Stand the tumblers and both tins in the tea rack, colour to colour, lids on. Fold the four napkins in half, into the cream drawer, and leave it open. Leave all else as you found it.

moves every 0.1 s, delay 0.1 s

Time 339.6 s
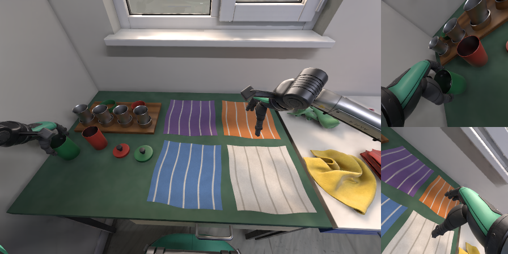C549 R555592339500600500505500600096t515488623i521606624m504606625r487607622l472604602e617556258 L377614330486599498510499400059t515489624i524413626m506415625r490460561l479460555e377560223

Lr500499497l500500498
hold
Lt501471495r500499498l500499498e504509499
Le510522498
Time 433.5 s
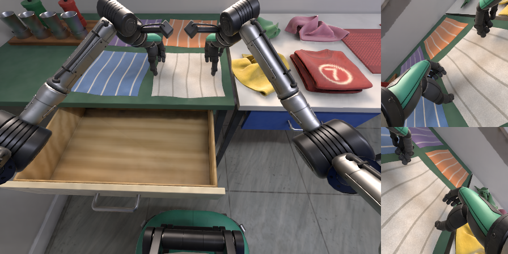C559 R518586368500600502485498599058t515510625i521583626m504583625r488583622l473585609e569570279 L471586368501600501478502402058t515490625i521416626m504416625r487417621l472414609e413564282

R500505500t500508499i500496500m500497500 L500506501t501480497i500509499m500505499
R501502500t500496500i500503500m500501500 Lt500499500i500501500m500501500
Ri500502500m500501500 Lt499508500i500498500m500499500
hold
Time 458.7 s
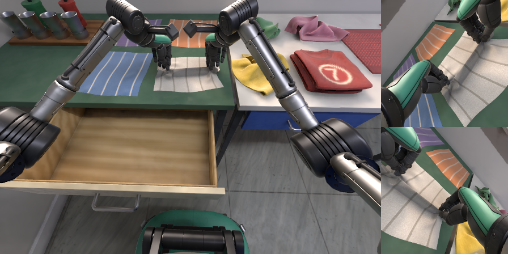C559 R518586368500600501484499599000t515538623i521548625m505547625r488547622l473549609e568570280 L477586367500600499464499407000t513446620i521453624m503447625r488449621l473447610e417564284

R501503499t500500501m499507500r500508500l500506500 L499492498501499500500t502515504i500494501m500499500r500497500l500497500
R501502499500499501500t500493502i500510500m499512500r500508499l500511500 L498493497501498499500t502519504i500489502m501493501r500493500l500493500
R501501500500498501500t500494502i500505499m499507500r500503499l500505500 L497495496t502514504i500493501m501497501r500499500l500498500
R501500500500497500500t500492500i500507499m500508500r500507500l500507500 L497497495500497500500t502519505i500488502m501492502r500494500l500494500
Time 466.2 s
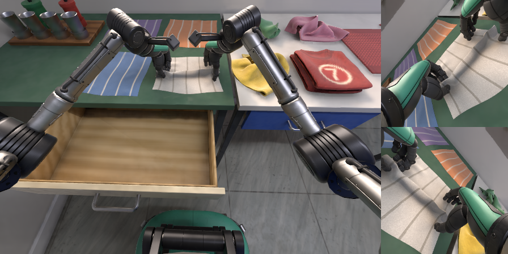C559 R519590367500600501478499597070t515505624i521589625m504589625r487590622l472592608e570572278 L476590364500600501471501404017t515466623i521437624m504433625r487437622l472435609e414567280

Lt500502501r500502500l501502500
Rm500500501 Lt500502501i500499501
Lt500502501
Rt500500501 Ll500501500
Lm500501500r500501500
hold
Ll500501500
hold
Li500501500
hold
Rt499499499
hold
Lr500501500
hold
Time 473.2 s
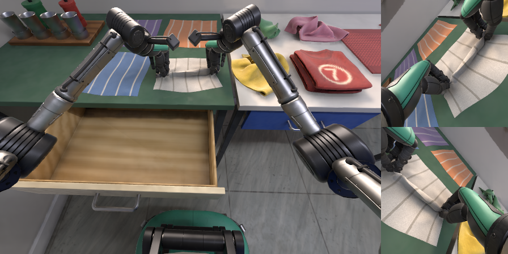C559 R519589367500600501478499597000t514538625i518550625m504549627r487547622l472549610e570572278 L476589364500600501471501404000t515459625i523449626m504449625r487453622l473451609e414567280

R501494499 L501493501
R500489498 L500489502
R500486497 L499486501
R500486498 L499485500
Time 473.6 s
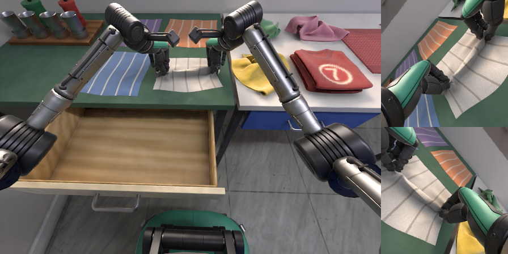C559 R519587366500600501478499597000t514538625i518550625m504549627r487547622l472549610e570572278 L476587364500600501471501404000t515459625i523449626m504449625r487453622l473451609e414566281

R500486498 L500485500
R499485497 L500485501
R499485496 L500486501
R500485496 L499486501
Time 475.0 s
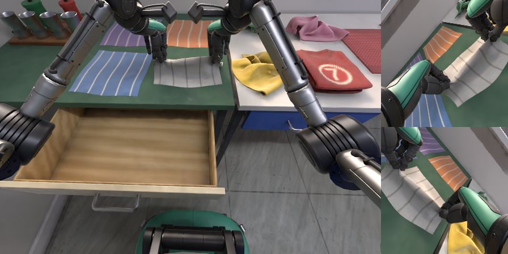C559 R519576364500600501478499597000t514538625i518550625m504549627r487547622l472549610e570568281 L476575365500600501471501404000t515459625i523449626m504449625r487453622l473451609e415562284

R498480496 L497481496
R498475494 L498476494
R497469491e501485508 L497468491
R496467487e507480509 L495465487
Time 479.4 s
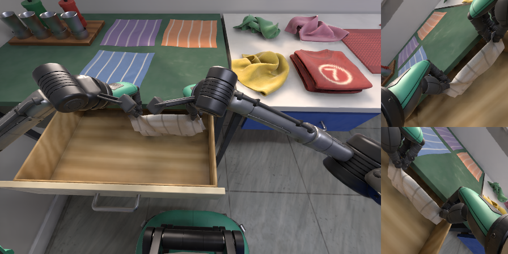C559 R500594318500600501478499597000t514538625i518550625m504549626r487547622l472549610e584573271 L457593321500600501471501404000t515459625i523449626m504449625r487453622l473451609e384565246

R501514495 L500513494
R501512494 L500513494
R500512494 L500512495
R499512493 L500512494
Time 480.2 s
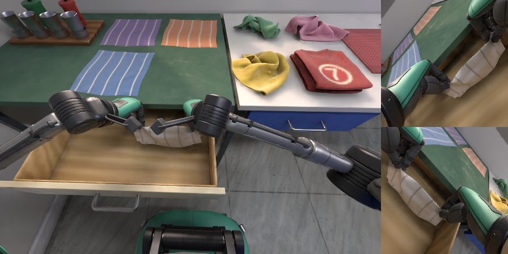C559 R500604314500600501478499597000t514538625i518550625m504549626r487547622l472549610e587576267 L457603316500600501471501404000t515459625i523449626m504449625r487453622l473451609e382565240

hold
L499502498
hold
L500500500
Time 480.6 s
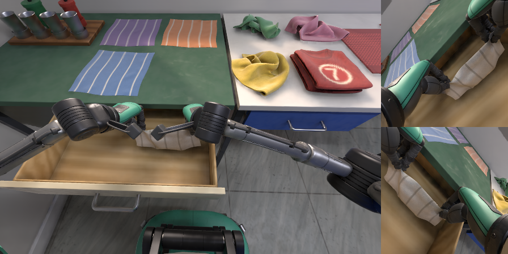C559 R500606313500600501478499597000t514538625i518550625m504549626r487547622l472549610e587577266 L457606314500600501471501404000t515459625i523449626m504449625r487453622l473451609e382565239

hold
hold
hold
R501496499 L500495500
R501491499 L500490501
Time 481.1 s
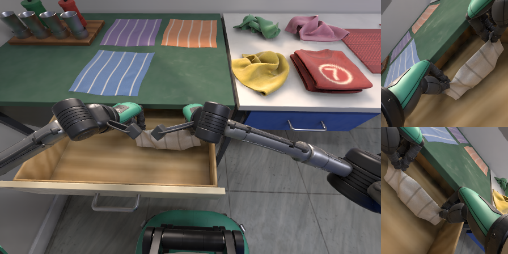C559 R500606313500600501478499597000t514538625i518550625m504549626r487547622l472549610e587577266 L457606314500600501471501404000t515459625i523449626m504449625r487453622l473451609e382565239

R501483500 L500482500
R500478501 L500477500
R500474501 L499474499
R500473500 L498473499
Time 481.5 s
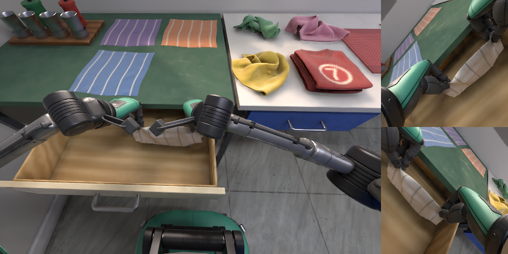C559 R500601313500600501478499597000t514538625i518550625m504549626r487547622l472549610e586575268 L457600314500600501471501404000t515459625i523449626m504449625r487453622l473451609e381564240

R500472500 L498474500
R501473500e496490511 L499476502
R501478500e497491509 L499481502
R500485500e498494506 L499486502
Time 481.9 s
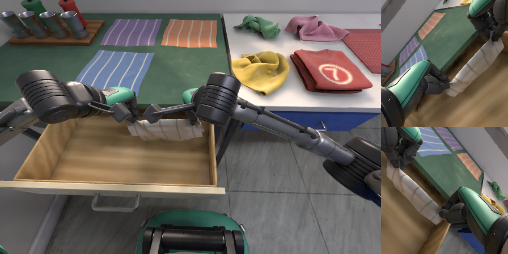C559 R500590313500600501478499597000t514538625i518550625m504549626r487547622l472549610e585573271 L457590314500600501471501404000t515459625i523449626m504449625r487453622l473451609e381561243

R500492499
hold
L500499500
hold
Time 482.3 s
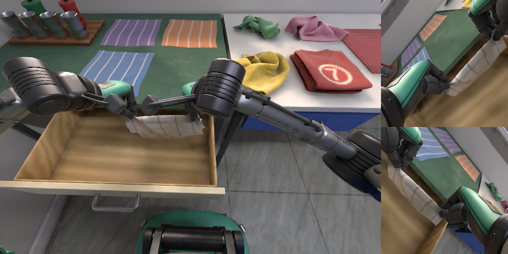C559 R500586313500600501478499597000t514538625i518550625m504549626r487547622l472549610e584571273 L456586315500600501471501404000t515459625i523449626m504449625r487453622l473451609e381561244

hold
hold
hold
hold
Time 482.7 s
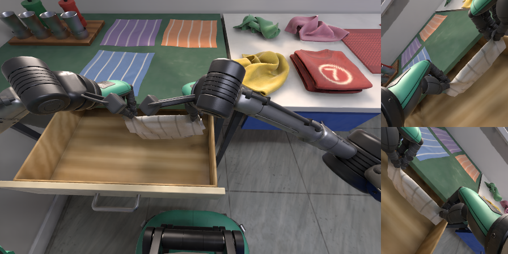C559 R500586313500600501478499597000t514538625i518550625m504549626r487547622l472549610e584571273 L456586315500600501471501404000t515459625i523449626m504449625r487453622l473451609e381561244

B498500500
B487500500
B472500500
B458500500
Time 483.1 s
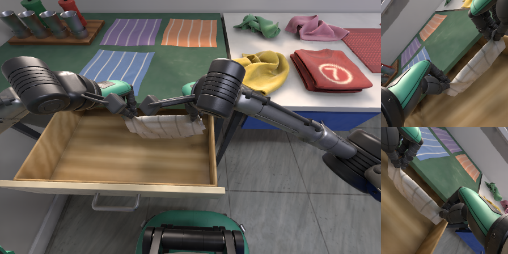C559 R500586312500600500478500597000t514538625i518550625m504549626r487547622l472549610e584571269 L456586314500600500471500404000t515459625i523449626m504449625r487453622l473451609e381561241

B455499500
B461499500
B477500500
hold
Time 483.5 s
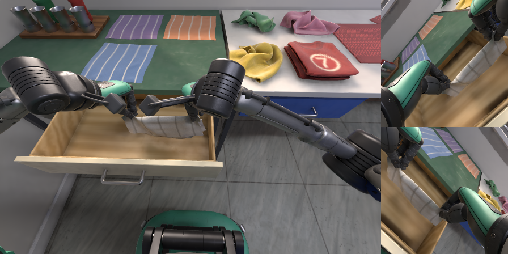C558 R500586313500600502478498597000t514538625i518550625m504549626r487547622l472549610e584571275 L456586316500600501471501404000t515459625i523449626m504449625r487453622l473451609e381561246

L499503504
hold
hold
hold
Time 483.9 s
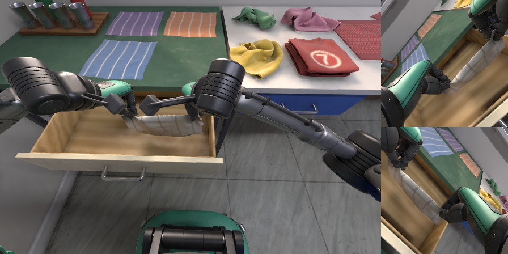C559 R500586313500600500478500597000t514538625i518550625m504549626r487547622l472549610e584571272 L456586315500600500471500404000t515459625i523449626m504449625r487453622l473451609e381561243

hold
hold
hold
hold
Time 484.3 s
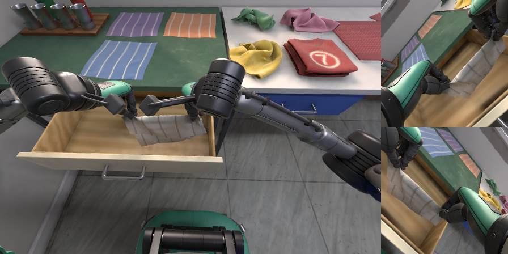C559 R500586313500600501478499597000t514538625i518550625m504549626r487547622l472549610e584571273 L456586315500600501471501404000t515459625i523449626m504449625r487453622l473451609e381561244

hold
hold
R500500500 L500500500
hold
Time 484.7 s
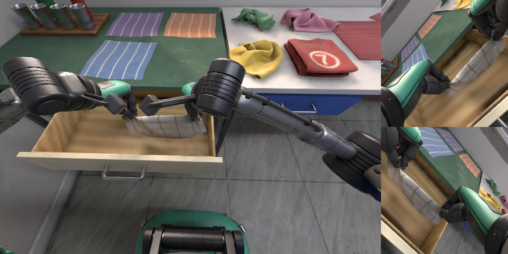C559 R500586313500600501478499597000t514538625i518550625m504549626r487547622l472549610e584571273 L456586315500600501471501404000t515459625i523449626m504449625r487453622l473451609e381561244

hold
hold
hold
hold
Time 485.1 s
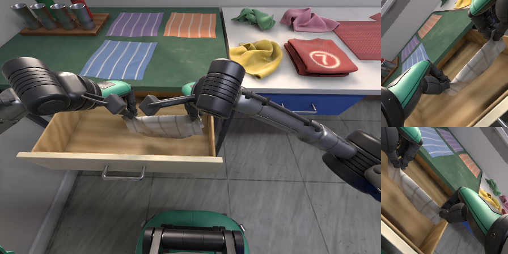C559 R500586313500600501478499597000t514538625i518550625m504549626r487547622l472549610e584571273 L456586315500600501471501404000t515459625i523449626m504449625r487453622l473451609e381561244

hold
hold
hold
hold
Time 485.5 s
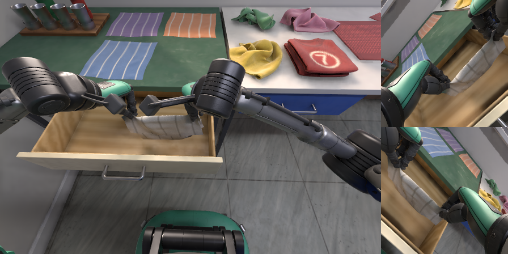C559 R500586313500600501478499597000t514538625i518550625m504549626r487547622l472549610e584571273 L456586315500600501471501404000t515459625i523449626m504449625r487453622l473451609e381561244

hold
hold
hold
hold
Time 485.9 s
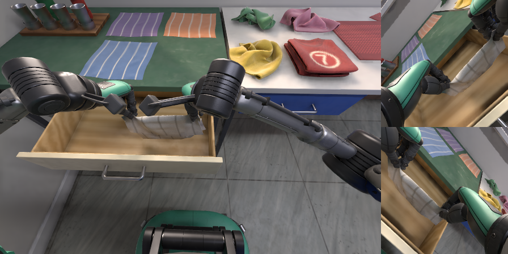C559 R500586313500600501478499597000t514538625i518550625m504549626r487547622l472549610e584571273 L456586315500600501471501404000t515459625i523449626m504449625r487453622l473451609e381561244

hold
hold
hold
hold
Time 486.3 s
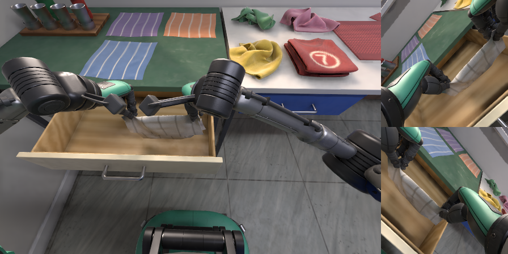C559 R500586313500600501478499597000t514538625i518550625m504549626r487547622l472549610e584571273 L456586315500600501471501404000t515459625i523449626m504449625r487453622l473451609e381561244

hold
hold
R500503500 L500503500
R501507501 L500506501
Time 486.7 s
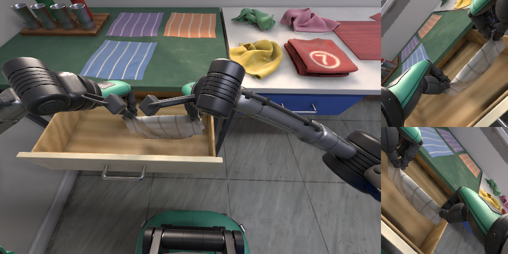C559 R500586313500600501478499597000t514538625i518550625m504549626r487547622l472549610e584571273 L456586315500600501471501404000t515459625i523449626m504449625r487453622l473451609e381561244

R501511502 L501509502
R501512504 L501511503
R501512507 L501511505
R500511510500501500500 L501510508500499500500
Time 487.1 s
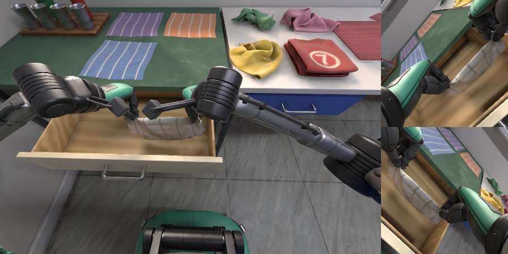C559 R501590314500600501478499597000t514538625i518550625m504549626r487547622l472549610e585572272 L457589316500600501471501404000t515459625i523449626m504449625r487453622l473451609e382562244

R500510511500502500500 L501509510
R500509512 L501510511500498500500
R500509512500501500500 L500510512
R501509512500501500500 L500509512
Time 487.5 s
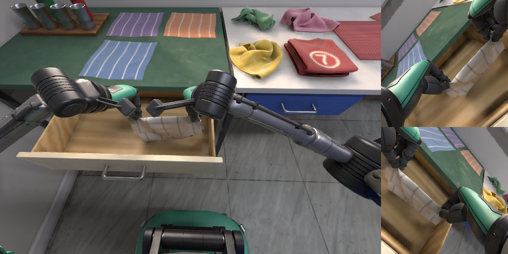C559 R501594318500600501479499598000t514538625i518550625m504549626r487547622l472549610e584573271 L457594319500600500473500404000t515459625i523449626m504449625r487453622l473451609e384565245

R501509511500501500500 L500509511500499500500
R501509512501502500500 L500508511
R501509512 L500508512501498500500
R501509512500502500500 L500507512
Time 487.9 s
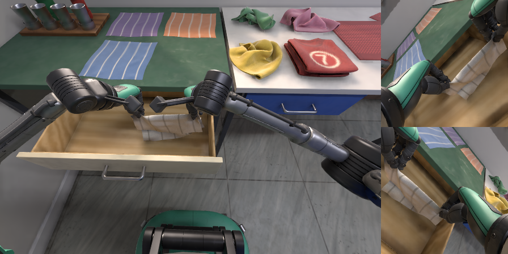C559 R501598323500600501481500598000t514538625i518550625m504549626r487547622l472549610e584573271 L457597324500600500474500403000t515459625i523449626m504449625r487453622l473451609e386568247

R501507510 L501506510500499500500
R500505508 L501505508
R500502505 L501503504500499500500
hold
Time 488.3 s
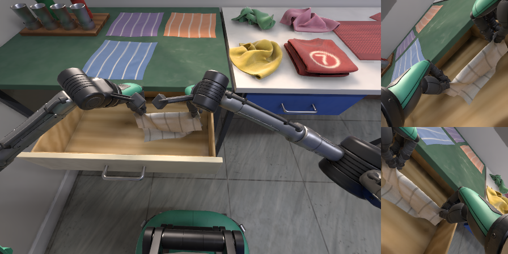C559 R501601327500600500483500598000t514538625i518550625m504549626r487547622l472549610e583574271 L457600328500600500475500403000t515459625i523449626m504449625r487453622l473451609e389570249

hold
L500500500
hold
hold
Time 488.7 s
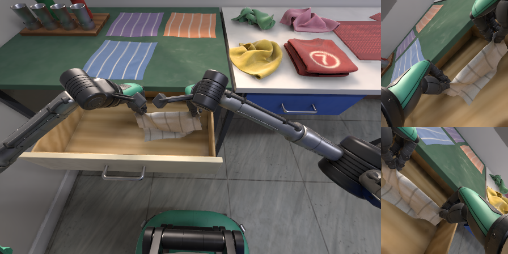C559 R501601328500600501483500598000t514538625i518550625m504549626r487547622l472549610e583574271 L458601329500600500476500403000t515459625i523449626m504449625r487453622l473451609e389571249

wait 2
R500495497 L499495498499501500500
R500490495498501501500 L499490496498501500500
R499482493497501501500 L498482493497501501500
R498477491495501500500e496491510 L499478490496502501500
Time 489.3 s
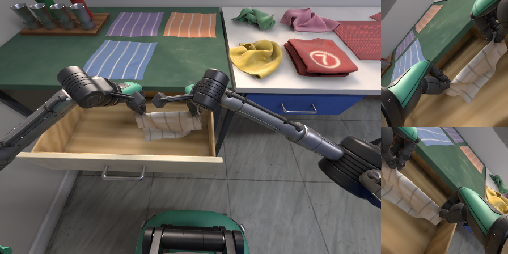C559 R501600327500600500483500599000t514538625i518550625m504549626r487547622l472549610e583574272 L457599328500600499475499403000t515459625i523449626m504449625r487453622l473451609e389570250

R498475489495501499500 L499478488495502500500
R499479487494501499500 L499482487494502500500
R499485484493501500500 L499486484493501500500
R499489482492501500500 L499489482492501500500
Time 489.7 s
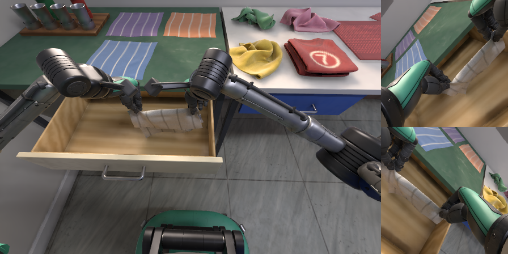C559 R501591322500600493485507599000t514538625i518550625m504549626r487547622l472549610e581571275 L457591323500600493473493404000t515459625i523449626m504449625r487453622l473451609e388567252

R499495480491501500500 L499494478491501500500
R499499478491501500500 L499498476490502500500
R500501476491501500500e501499500 L500500475490502500500
R500500475491501500500e505493503 L500501476490501500500
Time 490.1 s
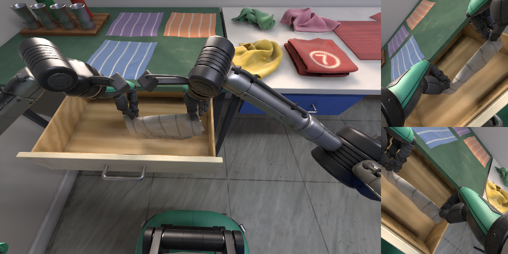C559 R500588314499598482486518597000t514538625i518550625m504549626r487547622l472549610e579571275 L456588315500598481471482406000t515459625i523449626m504449625r487453622l473451609e386565251

R500500476491501500500e506489505 L500501477491501500500
R498501478491501500500e504490506 L499501479492501500500
R498501484493501500500e502491505 L499501484494501500500
R499500490495500500500e502493504 L499501489495501500500
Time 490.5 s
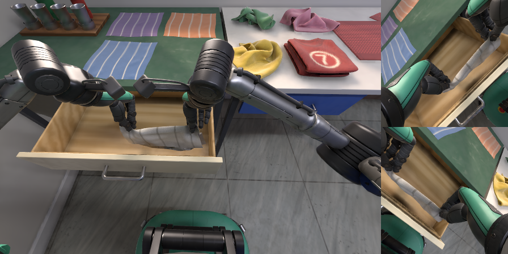C559 R500589304499595470487530595000t514538625i518550625m504549626r487547622l472549610e581568277 L456588305499595470470471409000t515459625i523449626m504449625r487453622l473451609e385564250

R500499495
R500500498499500500500
L500499500
hold
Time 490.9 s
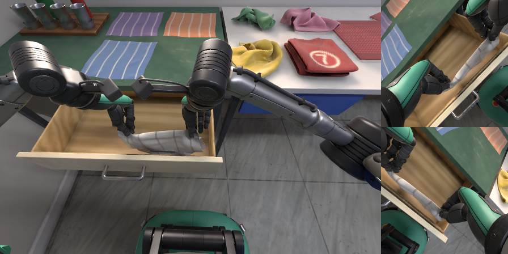C559 R499589301499594466488534593000t514538625i518550625m504549626r487547622l472549610e581566278 L456588302499594466469467411000t515459625i523449626m504449625r487453622l473451609e384564249

hold
hold
hold
hold
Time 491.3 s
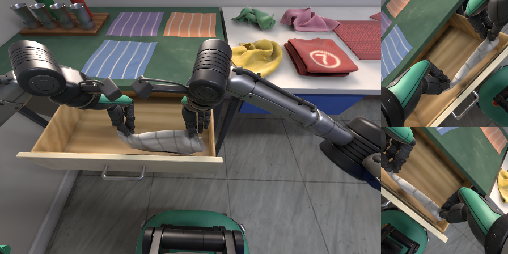C559 R499589301499594466488534593000t514538625i518550625m504549626r487547622l472549610e581566278 L456588302499594466469467411000t515459625i523449626m504449625r487453622l473451609e384564249

hold
hold
hold
hold
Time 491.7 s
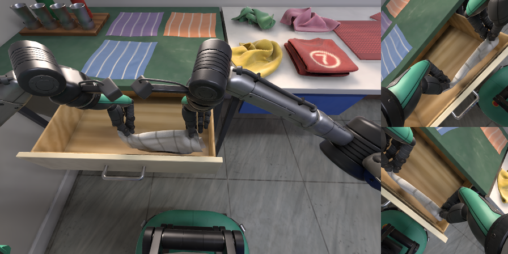C559 R499589301499594466488534593000t514538625i518550625m504549626r487547622l472549610e581566278 L456588302499594466469467411000t515459625i523449626m504449625r487453622l473451609e384564249

hold
hold
hold
hold
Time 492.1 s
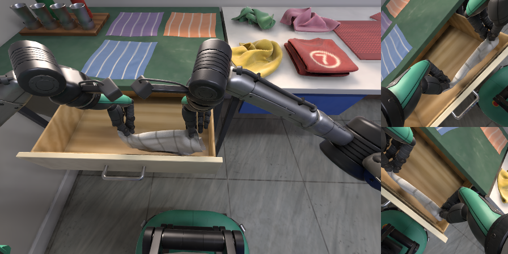C559 R499589301499594466488534593000t514538625i518550625m504549626r487547622l472549610e581566278 L456588302499594466469467411000t515459625i523449626m504449625r487453622l473451609e384564249

hold
hold
hold
R500503500e502497500 L500502500500499501500
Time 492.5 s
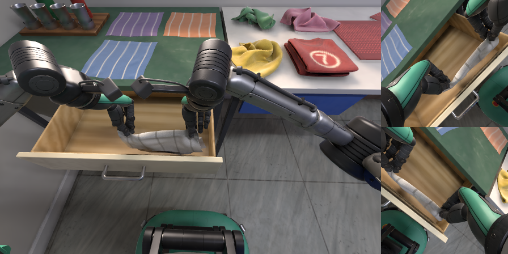C559 R499589301499594466488534593000t514538625i518550625m504549626r487547622l472549610e581566278 L456588302499594466469467411000t515459625i523449626m504449625r487453622l473451609e384564249

R500508500500499500500e505496500 L500505501500498501500
R500512501e508496499 L500508501500498501500
R501514501500498501500e508497498 L500510501500497501500
R501513502500498501500 L500510503
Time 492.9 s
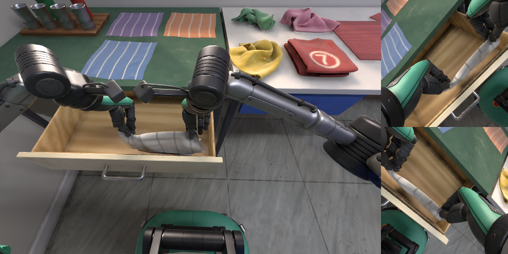C559 R499592301499594466487534593000t514538625i518550625m504549626r487547622l472549610e583565278 L456590302499594465471466410000t515459625i523449626m504449625r487453622l473451609e385564249

R501512504500498501500 L500511505500498501500
R500510507 L500509508
R500508510 L500507511
R500507511 L500507513
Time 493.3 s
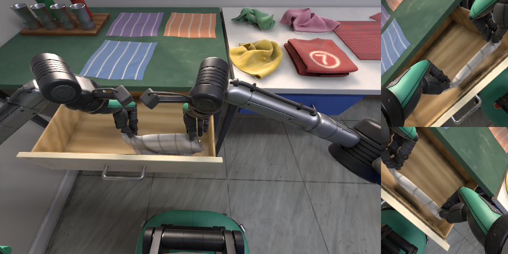C559 R500597303499594466484534593000t514538625i518550625m504549626r487547622l472549610e585566277 L456595305498594465474466410000t515459625i523449626m504449625r487453622l473451609e386566250

R500506513 L500507514
R500506513 L500506514
R501507513 L501505514
R501507512 L501505514
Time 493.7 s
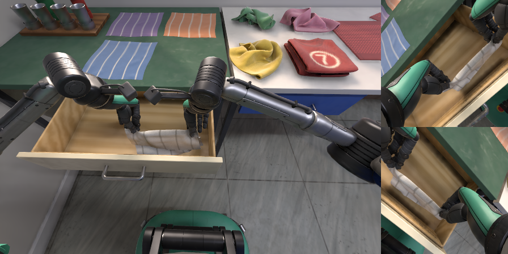C559 R500600308499594466484534593000t514538625i518550625m504549626r487547622l472549610e584566277 L456597310498594465474466410000t515459625i523449626m504449625r487453622l473451609e388568251

R501507512 L501506515
R500506513 L501507514
R500505512 L501506513
R500504511 L501505512
